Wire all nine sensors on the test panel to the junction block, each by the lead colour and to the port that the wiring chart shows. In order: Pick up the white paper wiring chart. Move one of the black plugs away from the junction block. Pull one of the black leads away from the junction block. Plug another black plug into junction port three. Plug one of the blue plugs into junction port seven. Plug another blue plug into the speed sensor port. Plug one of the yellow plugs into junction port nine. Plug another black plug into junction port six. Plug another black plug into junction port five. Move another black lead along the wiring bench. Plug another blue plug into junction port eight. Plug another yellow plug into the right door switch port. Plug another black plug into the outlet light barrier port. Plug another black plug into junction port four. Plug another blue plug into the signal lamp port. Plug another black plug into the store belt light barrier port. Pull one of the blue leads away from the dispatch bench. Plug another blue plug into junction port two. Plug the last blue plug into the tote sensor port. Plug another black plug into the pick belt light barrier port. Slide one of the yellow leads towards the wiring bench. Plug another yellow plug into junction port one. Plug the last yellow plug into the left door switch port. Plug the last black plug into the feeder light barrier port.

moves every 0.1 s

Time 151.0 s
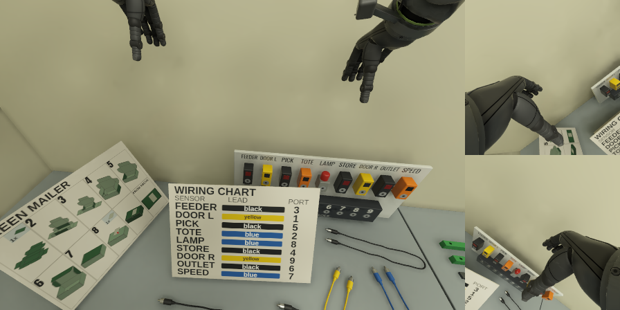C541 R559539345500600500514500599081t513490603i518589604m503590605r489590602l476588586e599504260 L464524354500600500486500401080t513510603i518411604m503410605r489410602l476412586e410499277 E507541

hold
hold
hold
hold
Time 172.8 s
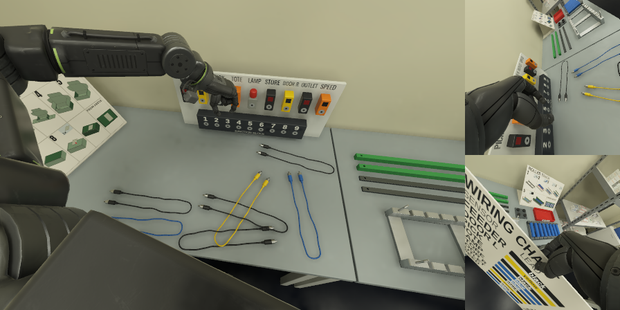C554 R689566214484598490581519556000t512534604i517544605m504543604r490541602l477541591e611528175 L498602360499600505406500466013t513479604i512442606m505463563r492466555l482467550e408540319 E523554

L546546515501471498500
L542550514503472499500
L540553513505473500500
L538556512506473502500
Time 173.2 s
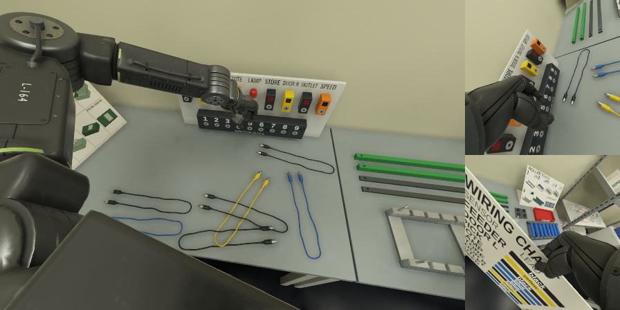C554 R689566214484598490581519556000t512534604i517544605m504543604r490541602l477541591e611528175 L513619365496600506422501438013t513479604i512442606m505463563r492466555l482467550e427544329 E523554

L536558511507473503500
L533560510507474505500e564544511
L531561509508474506500
L530561509508475507500
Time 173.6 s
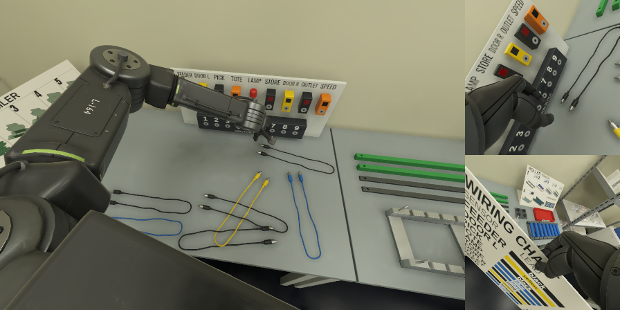C554 R689565214484598490581519556000t512534604i517544605m504543604r490541602l477541591e611528175 L525639368488599510444502417013t513479604i512442606m505463563r492466555l482467550e448558334 E523554

L528559509507476507500
L523551507506480507500
L516539505505485505500
L507523502504491503500
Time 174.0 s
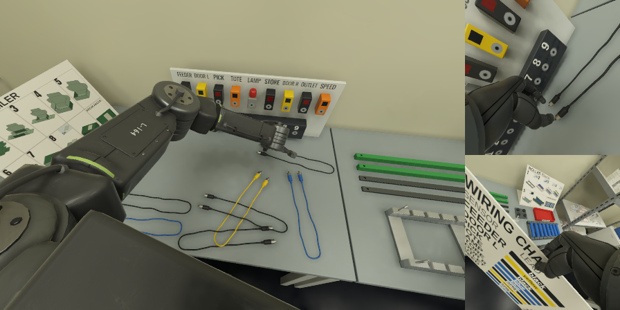C554 R689566214484598490581519556000t512534604i517544605m504543604r490541602l477541591e610528174 L533654371479597512463503407013t513479604i512442606m505463563r492466555l482467550e469573329 E523554

L501511501
Le509501498
hold
hold
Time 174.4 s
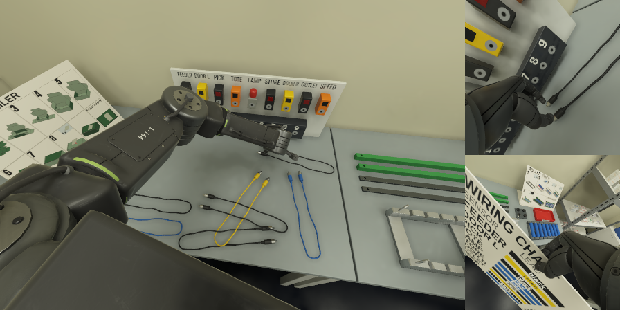C554 R689565214484598490581519556000t512534604i517544605m504543604r490541602l477541591e610528175 L534657371477597513466505406013t513479604i512442606m505463563r492466555l482467550e473575328 E523554

hold
hold
hold
hold
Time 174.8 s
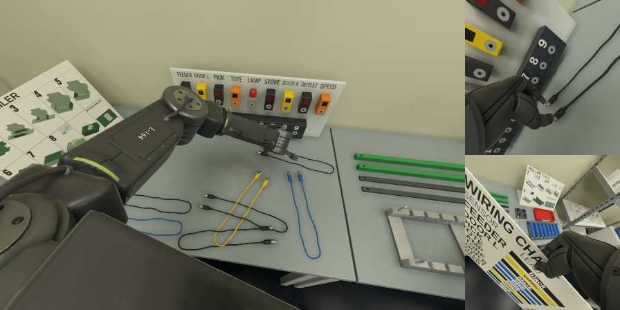C554 R689566214484598490581519556000t512534604i517544605m504543604r490541602l477541591e610528175 L534657371477596513466505406013t513479604i512442606m505463563r492466555l482467550e473575328 E523554

Rt501530483m500494497 L496499500
L495500500
hold
hold
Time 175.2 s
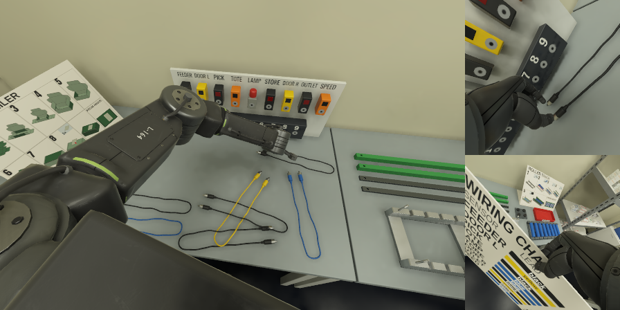C554 R689565214484598490581519556000t512534604i517544605m503543604r490541602l477541591e610528175 L533657371477597513466505406013t513479604i512442606m505463563r492466555l482467550e472575328 E523554

hold
L498507499500501500500
L498515499500502500500
L498521499
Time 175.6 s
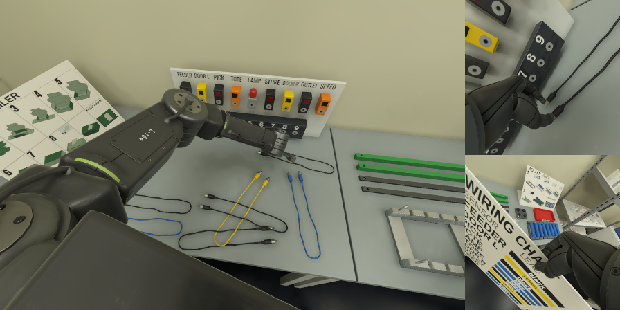C554 R689566214484598490581519556000t512534604i517544605m503543604r490541602l477541591e610528175 L533659371477596513465504406013t513479604i512442606m505463563r492466555l482467550e472576327 E523554

L498521499500502500500
L498519499
L498516499
L498511499500501500500
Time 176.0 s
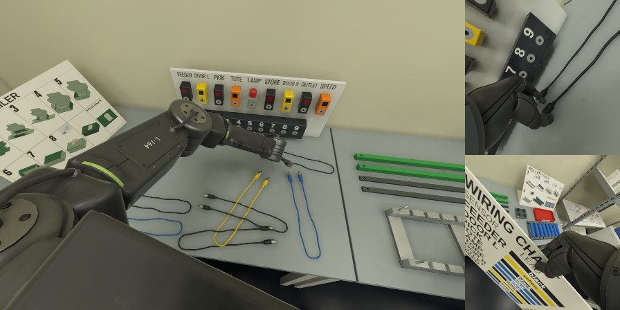C554 R689566214484598490581519556000t512534604i517544605m503543604r490541602l477541591e610528175 L533667371477596513464504407013t513479604i512442606m505463563r492466555l482467550e474581325 E523554

hold
hold
hold
hold
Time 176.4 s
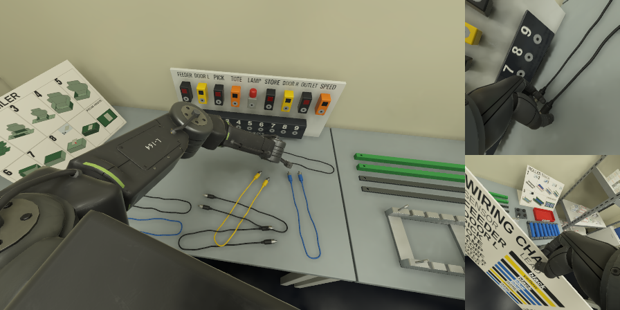C554 R689566214484598490581519556000t512534604i517544605m503543604r490541602l477541591e610528175 L533668371477596513463504407013t513479604i512442606m505463563r492466555l482467550e475582324 E523554

hold
L499500500
hold
hold
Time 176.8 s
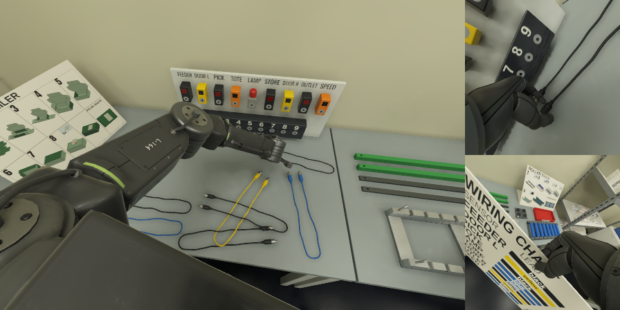C554 R689566214484598490581519556000t512534604i517544605m503543604r490541602l477541591e610528175 L533668371477596513463504407014t512479604i512442606m505463563r492466555l482467550e475582324 E523554

hold
Lt500498500i500504499
Lt500495500i500507500
hold
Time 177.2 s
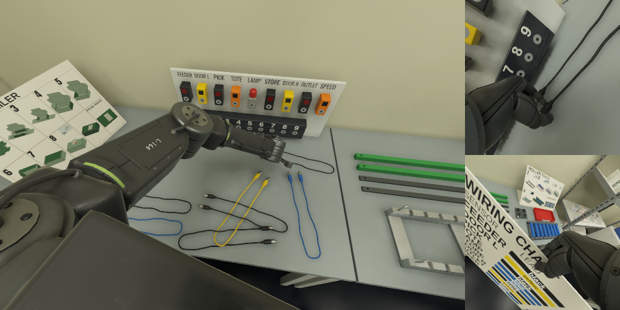C554 R689566214484598490581519556000t512534604i517544605m503543604r490541602l477541591e610528175 L533668371477596513463504407009t512477604i513447606m505463563r492466555l482467550e475582324 E523554

Lt501495500i501505500
Lt501496500i501507500
Lt501496500i501506500
Li500504500
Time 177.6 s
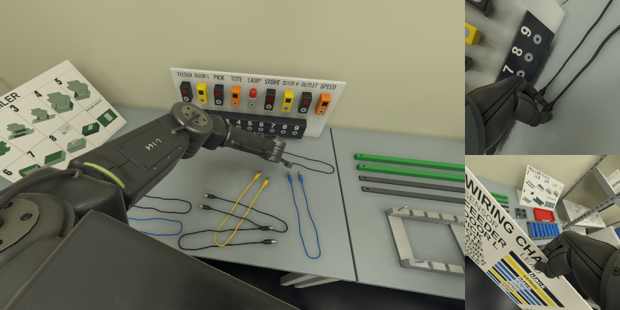C554 R689566214484598490581519556000t512534604i517544605m503543604r490541602l477541591e610528175 L533668371477596513463504407004t512475605i513451606m505463563r492466555l482467550e475582324 E523554

L499500500t501494498i501506497m500500499
Lt502489496i502510495m500500497r500500498l500500498
Lt502485495i503514494
Lt502487496i502510496m500500497r500500497l500500498
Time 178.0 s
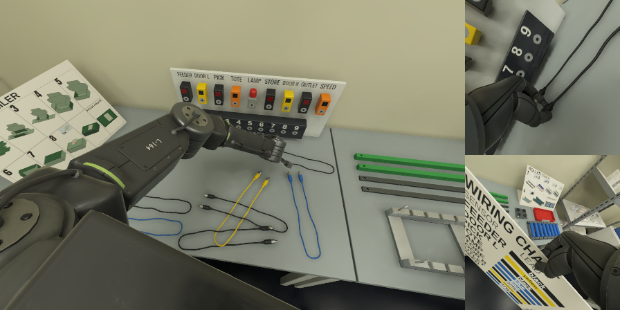C554 R689566214484598490581519556000t512534604i517544605m503543604r490541602l477541591e610528175 L533668371477596513463504407003t512473604i515453605m505463560r492466554l482467548e475582324 E523554

Lt501492498i500506498m500500497l500500498
Lt501494499i499505499r500500498
Lm500500497r500500498l500500498
Li501506498
